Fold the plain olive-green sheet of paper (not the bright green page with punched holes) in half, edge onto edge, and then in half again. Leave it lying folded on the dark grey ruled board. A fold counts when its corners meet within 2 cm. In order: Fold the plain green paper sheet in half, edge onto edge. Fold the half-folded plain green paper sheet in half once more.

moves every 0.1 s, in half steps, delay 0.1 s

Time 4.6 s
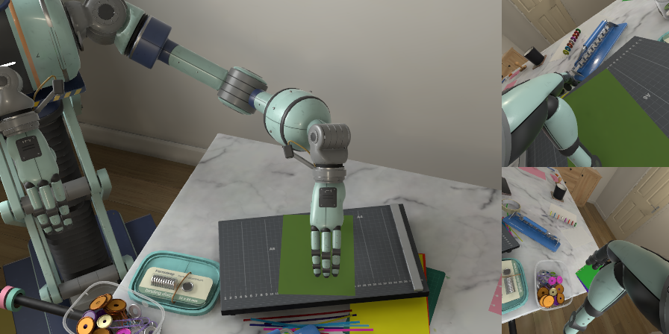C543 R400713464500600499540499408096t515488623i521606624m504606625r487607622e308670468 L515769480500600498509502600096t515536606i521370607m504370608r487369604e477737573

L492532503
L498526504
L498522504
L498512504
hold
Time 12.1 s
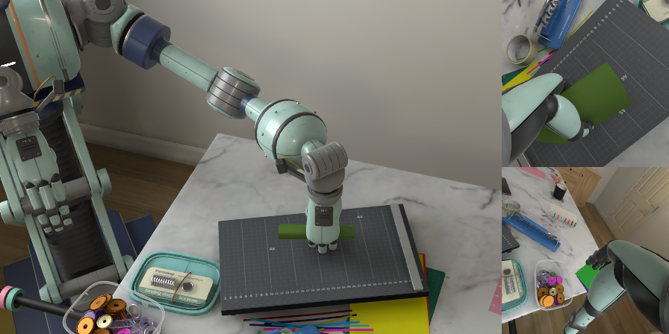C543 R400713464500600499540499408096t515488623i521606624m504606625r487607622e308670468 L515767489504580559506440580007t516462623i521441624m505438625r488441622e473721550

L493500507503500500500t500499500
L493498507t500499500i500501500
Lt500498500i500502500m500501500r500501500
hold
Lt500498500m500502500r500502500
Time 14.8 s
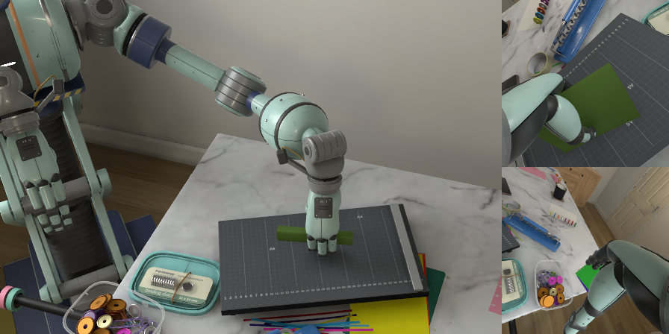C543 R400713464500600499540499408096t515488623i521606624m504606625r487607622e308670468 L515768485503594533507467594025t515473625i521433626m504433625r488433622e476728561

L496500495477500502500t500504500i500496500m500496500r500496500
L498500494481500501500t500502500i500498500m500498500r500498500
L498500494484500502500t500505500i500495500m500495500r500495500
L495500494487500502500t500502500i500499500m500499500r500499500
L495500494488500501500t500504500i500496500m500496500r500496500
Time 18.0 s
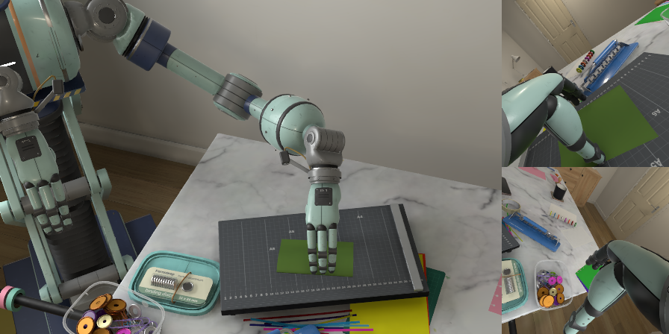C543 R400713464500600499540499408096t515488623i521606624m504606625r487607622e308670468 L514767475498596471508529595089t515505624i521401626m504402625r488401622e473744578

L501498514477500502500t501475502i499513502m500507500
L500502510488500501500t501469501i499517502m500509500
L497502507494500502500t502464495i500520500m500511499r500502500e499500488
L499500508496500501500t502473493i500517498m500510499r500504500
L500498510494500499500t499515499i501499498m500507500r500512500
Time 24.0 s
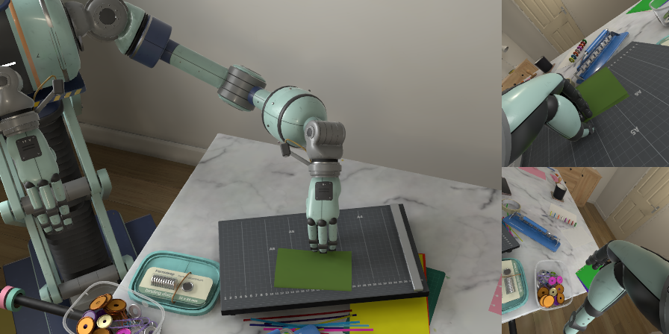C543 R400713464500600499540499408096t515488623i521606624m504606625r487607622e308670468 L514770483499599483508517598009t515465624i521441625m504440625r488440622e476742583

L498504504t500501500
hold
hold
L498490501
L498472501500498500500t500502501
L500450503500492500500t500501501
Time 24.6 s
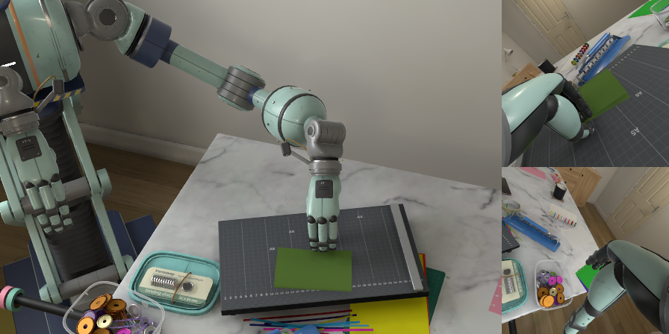C543 R400713464500600499540499408096t515488623i521606624m504606625r487607622e308670468 L514768483498598480508520598010t515466624i521441625m504441626r488440622e475743584

L498438504501484502500m500499500
L498434504501474502500
L497438502502468503500i500499500r500499500
L498442501502466503500t500503499i500496500m500496499r500496500
L498448501504464502500t500500499i500499500m500499499r500499500
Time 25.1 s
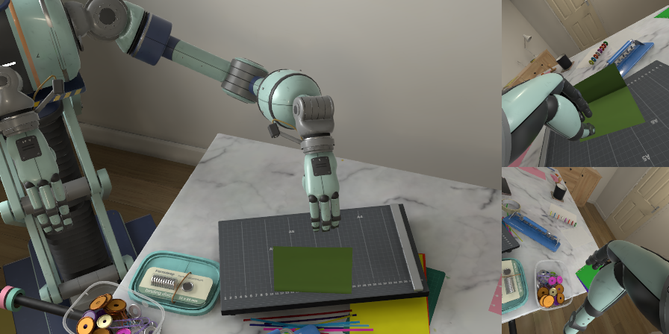C543 R400713464500600499540499408096t515488623i521606624m504606625r487607622e308670468 L514753483501598482487518597012t515467625i521440625m504440626r488439622e478739586

L498456504505464504500t500503500i500497500m500497500r500497500
L497460502502464503500
L496470495502464503500t500506500i500495500m500495500r500495500
L497480490504464502500t500502500i500499500m500499500r500499500
L497488485505466504500t501504500i500497500m500497500r500497500
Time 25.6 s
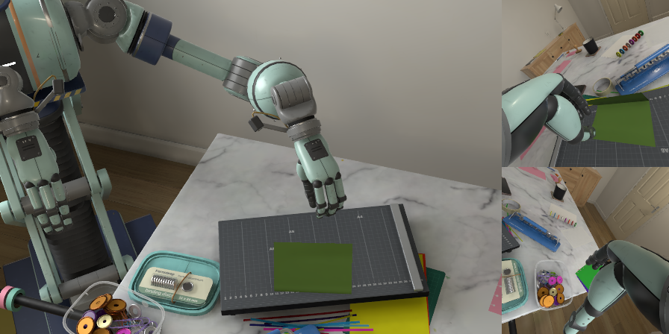C543 R400713464500600499540499408096t515488623i521606624m504606625r487607622e308670468 L514742482503599486454514588021t514471624i521435625m504435625r488434622e479736583

L497494482504466502500t501501500r500499500
L496498481504464502500t500505500i500495500m500495500r500495500
L496498484502464503500t500501500i500499500m500499500r500499500
L496498484502466503500t500504500i500496500m500497500r500496500
L496498484504466502500t500501500i500499500m500499500r500499500
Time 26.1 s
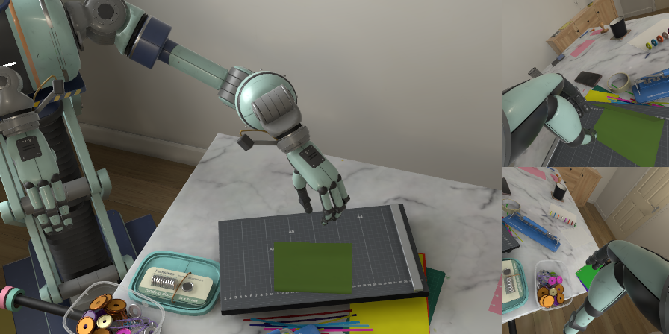C543 R400713464500600499540499408096t515488623i521606624m504606625r487607622e308670468 L514741477504599491427509568028t515475624i521432625m504431625r488431622e477736572

L496498481504464502500t500505500i500495500m500495500r500495500
L496498481504464502500t500501500i500499500m500499500r500499500
L496500484504464502500t500504500i500496500m500496500r500496500
L496498484504464502500t500501500i500499500m500499500r500499500
L497498482504466502500t500505500i500496500m500495500r500496500
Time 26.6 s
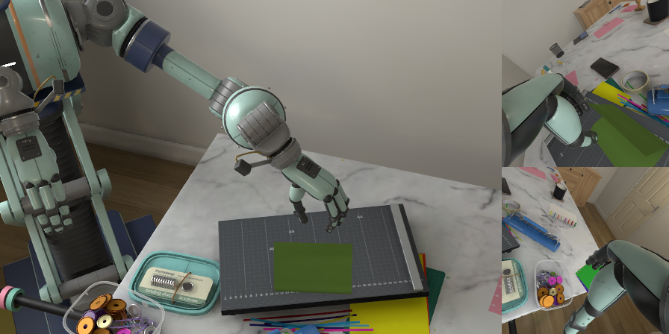C543 R400713464500600499540499408096t515488623i521606624m504606625r487607622e308670468 L513742472503600496408505539037t515479624i521427625m504427625r488426622e473734559

L497498482504466502500t500507500i500493500m500493500r500493500
L496500484504464502500t500510500i500490500m500490500r500490500
L496498484504466502500t500511500i500490500m500490500r500489500
L497498492501480502500t500510500i500491500m500491500r500491500
hold
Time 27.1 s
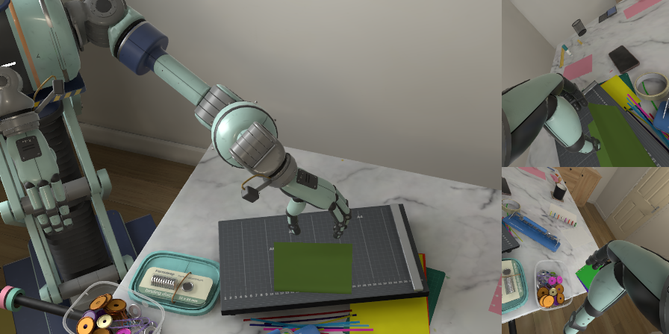C543 R400713464500600499540499408096t515488623i521606624m504606625r487607622e308670468 L513741466501600500400501509061t515491625i521415625m504415625r487414622e467728545

hold
hold
hold
hold
L486500481
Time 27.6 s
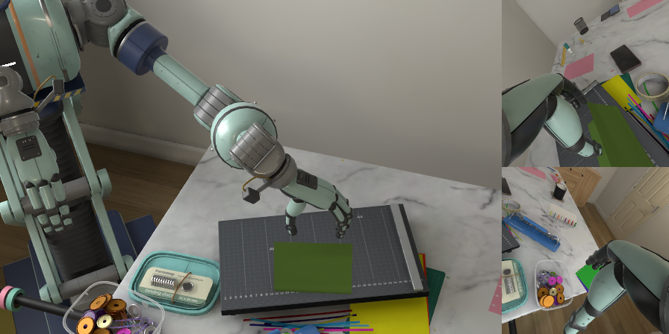C543 R400713464500600499540499408096t515488623i521606624m504606625r487607622e308670468 L513742466501600500400501508070t515496624i521411625m504411625r487410622e466728544

L478504459500502500500
L479516451
L487530458
L492544476
L498552497
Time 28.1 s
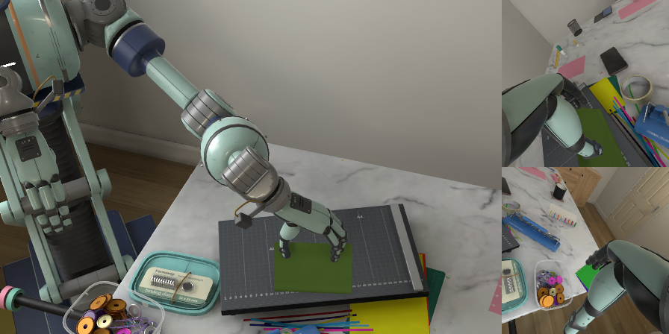C543 R400713464500600499540499408096t515488623i521606624m504606625r487607622e308670468 L510747455501600500400501509070t515496624i521411625m504411625r487410622e461724536

L498558511
L499556516
L498554518e495514504
L498548518
L500540517
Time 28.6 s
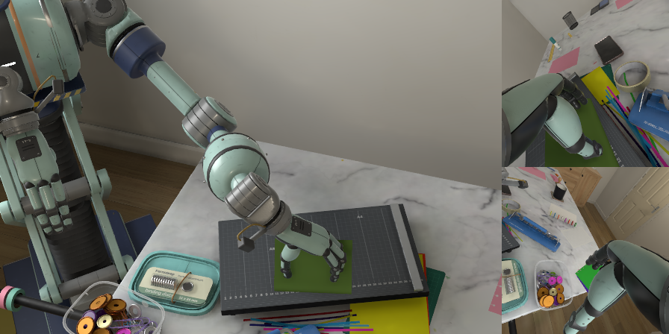C543 R400713464500600499540499408096t515488623i521606624m504606625r487607622e308670468 L510762457501600500400501509070t515496624i521411625m504411625r487410622e460732539

L499534513
L498526511
L499518508
L497514507
L497510507
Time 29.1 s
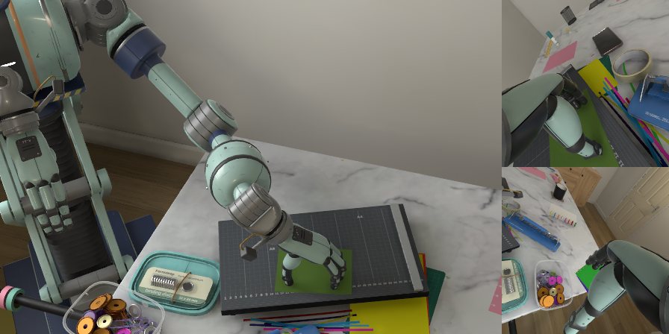C543 R400713464500600499540499408096t515488623i521606624m504606625r487607622e308670468 L510770459501600500400501509070t515496624i521411625m504411625r487410622e460736543

L496506505
hold
hold
L498492504
L498474504t501501500i500499500m500499500r500499500
L498456504
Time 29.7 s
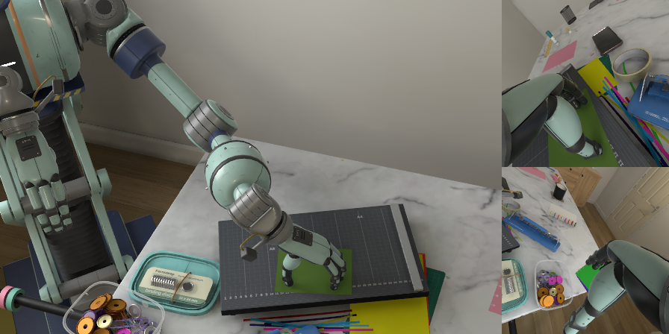C543 R400713464500600499540499408096t515488623i521606624m504606625r487607622e308670468 L510770459501600500400501509070t515496624i521411625m504411625r487410622e460736542

L498450504t500502500i500498500m500498500r500498500
L498460504t500505500i500495500m500495500r500495500
L499474506t500502500i500498500m500499500r500498500
L499486506t500504500i500497500m500497500r500496500
L499490506t500502500r500498500
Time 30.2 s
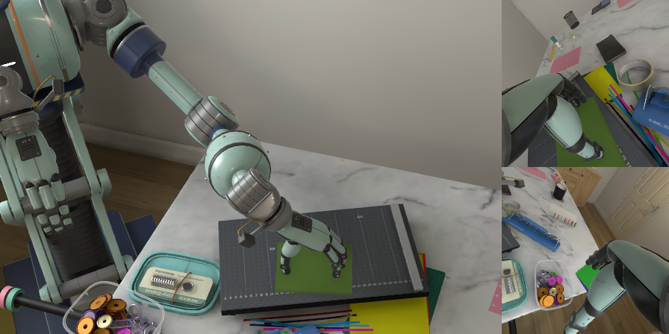C543 R400713464500600499540499408096t515488623i521606624m504606625r487607622e308670468 L510761459501600500400501509078t515500624i521407625m504407625r487406622e461733542

L499492508t500505500i500495500m500494500r500495499
L497494510t500501500i500498500m500498500r500499499
L497496510t500504500i500496500m500496500r500496500
L499496508t500502500i500498500m500498500r500498500
L499496508t500505500i500495500m500495500r500495500
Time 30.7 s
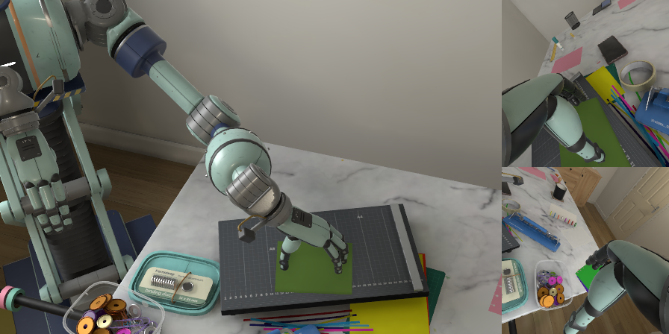C543 R400713464500600499540499408096t515488623i521606624m504606625r487607622e308670468 L510759460501600500400501509087t515504625i521402625m504403625r487402621e462733542

L499498508t500506499i500494499m500493500r500493500
Lt500509497i500492497m500490498r500490498
Lt500510495i500491495m500489496r500490496
Lt500512494i500490494m500489495r500490494
Lt500508496i500490494m500493496r500493496
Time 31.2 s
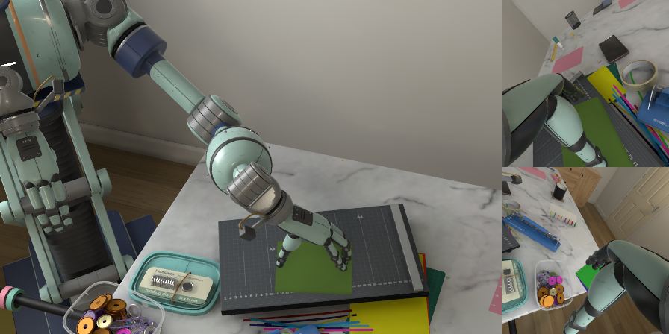C543 R400713464500600499540499408096t515488623i521606624m504606625r487607622e308670468 L510759461501600500400501509096t515515622i521394624m504390623r487390620e462733543

Li500493495
L497498502t501499500i500494496m500501500r500500501
L497496492500502500500t500498500i500499499
L497498485t500499500
L496514498
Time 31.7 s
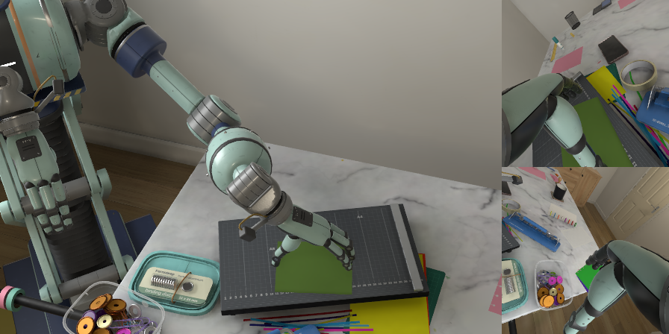C543 R400713464500600499540499408096t515488623i521606624m504606625r487607622e308670468 L510759460501600500400501509096t516521618i521384619m504385620r487384617e462733542

L499530516i500501500
L503538525
L502536523
L498532518
L498528511
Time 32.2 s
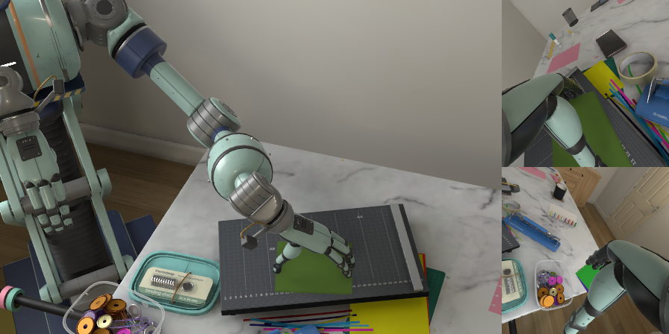C543 R400713464500600499540499408096t515488623i521606624m504606625r487607622e308670468 L511767462501600500400501510096t515521618i521386619m504385620r487384617e461737545

L499524508
L499520506
L499512506
hold
hold
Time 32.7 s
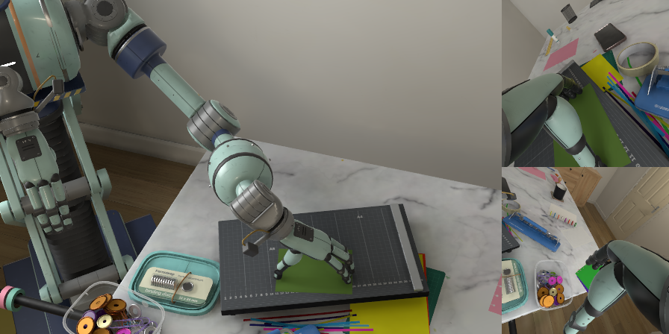C543 R400712464500600499540499408096t515488623i521606624m504606625r487607622e308670468 L511772463502600500400502510096t515521618i521386619m504385620r487384617e461740547

hold
L498502504t500497501i500503501m500502502r500503501
Lt500488504i500508503m500503501r500506503
L498500504t500472506i500517505m500508501
Lt501456505i500524505m500514502
L499502506t501457503i500522504
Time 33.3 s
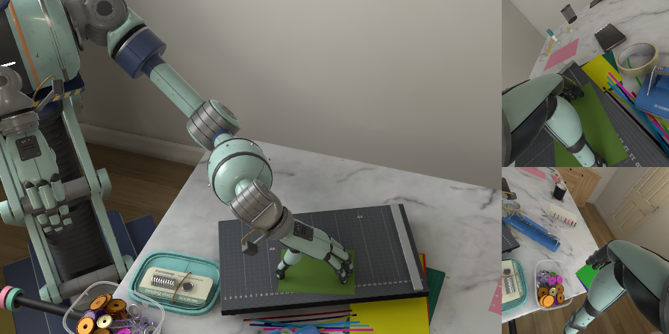C543 R399712464500600499540499408096t515488623i521606624m504606625r487607622e308670468 L511771463501600500400501510096t515509622i521397623m504391621r487390620e461740547

Lt502465501i500518504m500511504r500504502
Lt501480503m500510504r500507502
Lt501496502i500504501m500511502r500510501
Lt501499498i500504498m500509500r500510500
L502512506t501509498i500497498m500502500r500510500
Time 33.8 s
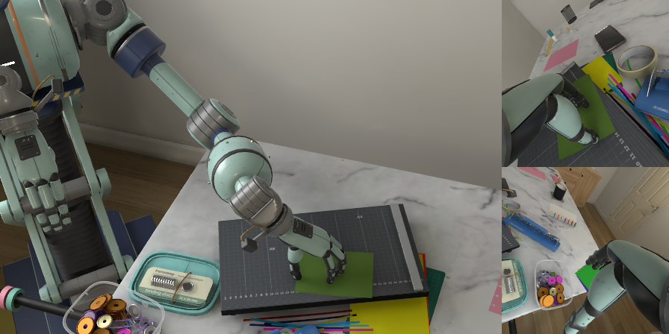C543 R399712465500600499540499408096t515488623i521606624m504606625r487607622e308670468 L510770463501600499401501510052t515480627i521418628m504409626r487399622e461739546

L501496504t500510499i500495499m500498500r500510500
L501474504t500506499i500498499m500501500r500508500
L502458503t500509499i500494499m500497499r500499500
L505456504t500506499i500496499m500501500r500499500
L512468503t500511500i500491500m500495500r500495500
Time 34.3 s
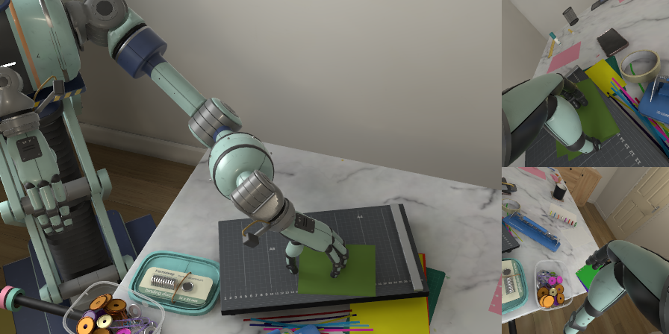C543 R400713464500600499540499408096t515488623i521606624m504606625r487607622e308670468 L511765463501600500400501510066t515492625i521413625m504409625r487409622e462737546

L518480502t500503500i500498500m500501500r500501500
L523490501t500504500i500497500m500498500r500498500
L521496502t500503500i500497500m500498500r500497500
L518500502t500507500i500493500m500493500r500493500
L514502502t500502500i500498500m500498500r500498500
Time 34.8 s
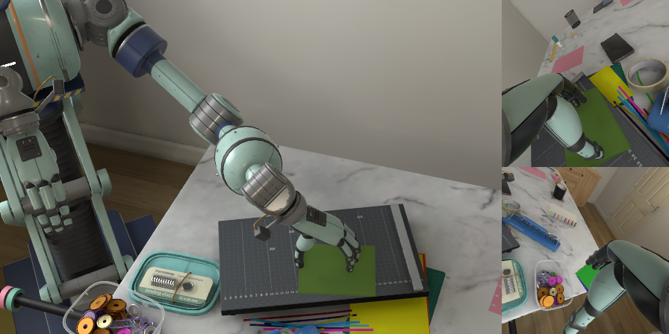C543 R400713464500600499540499408096t515488623i521606624m504606625r487607622e308670468 L517761463501600500400501510080t515500625i521405625m504406625r487405622e463733544

L510502503t500503500i500498500m500497500r500497500
L505502504t500505499i500495500m500495500r500495500
L504502505t500509498i500493499m500491500r500492500
Lt500510497i500491497m500489499r500490498
Lt500511496i500491496m500489497r500489496
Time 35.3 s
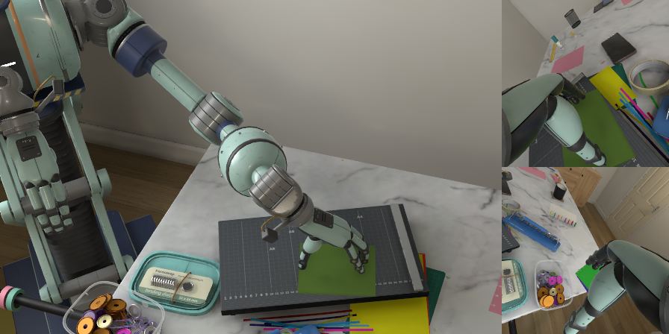C543 R400713464500600499540499408096t515488623i521606624m504606625r487607622e308670468 L520763462501600500400501510096t515509624i521398625m504396625r487396622e463732543

Lt500511495i500486493m500489495r500489495
Lt499511494i500489494m500490493r500490494
Lt498511493i500485491m500489492r500491494
Lt499511492i500485490m500489492r500489492
Lt501511491i500488490m500489491r500489491
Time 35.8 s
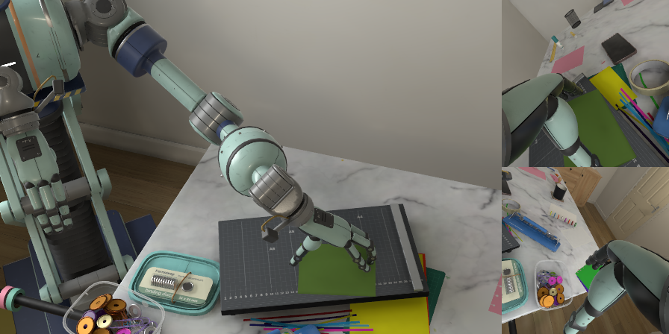C543 R400713464500600499540499408096t515488623i521606624m504606625r487607622e308670468 L520762462501600500400501510096t514527615i520384620m504379616r487380613e463732543

Li501488489r500492493
Lt501504495
hold
L500502503i500499498
L507516503
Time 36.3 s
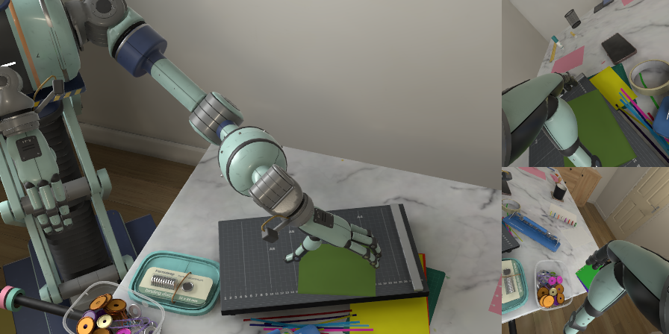C543 R400713464500600499540499408096t515488623i521606624m504606625r487607622e308670468 L520763462501600500400501510096t515537606i521370608m504370609r487370605e463732543

L508528501
L505536504
L499536506
L496530505
L496522505
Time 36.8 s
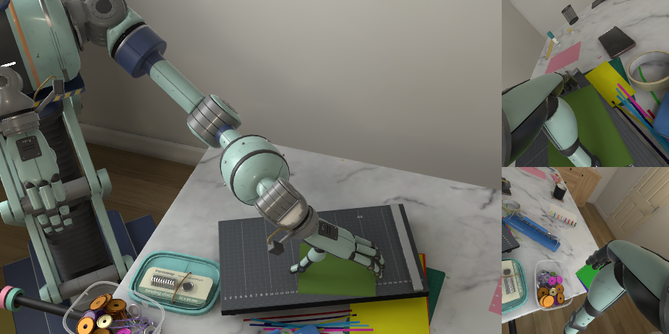C543 R400713464500600499540499408096t515488623i521606624m504606625r487607622e308670468 L522771462501600500400501510096t515537606i521370607m504370608r487370605e462733543

L496516505
L496508505t500497503i500503503m500502502r500502502
L495500506i500502502m500501501r500505505
L492494506t500494505i500504502m500503501r500505505
L492492506t500491506i500505503m500504501r500505504
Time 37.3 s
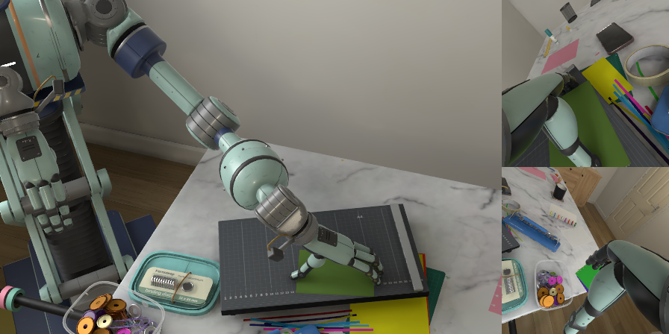C543 R400713464500600499540499408096t515488623i521606624m504606625r487607622e308670468 L522774462501600500400501510096t515534608i521372609m504371610r487373608e461734543

L492492506t500492506i500505503
L492494506t500494504m500502501e496480484
L492494506t500494504i500503502m500502502r500502501e494482485
L493494507i500503502
L492496506t500495503i500503502m500502502r500502501
